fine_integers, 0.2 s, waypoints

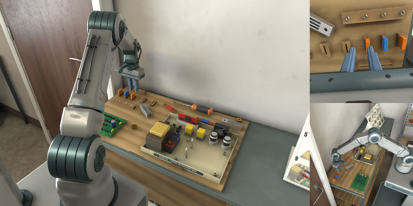R 612 273 83, 0 0 -100, -6 100 0, 23. Base. Camera -158 -390 702, 67 47 -57, 56 -83 -2
61223,27344,8252,938,-31391,76,2276,0,0,0

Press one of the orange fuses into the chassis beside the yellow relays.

61576,28849,7134,941,-31426,21,2276,-3,0,0
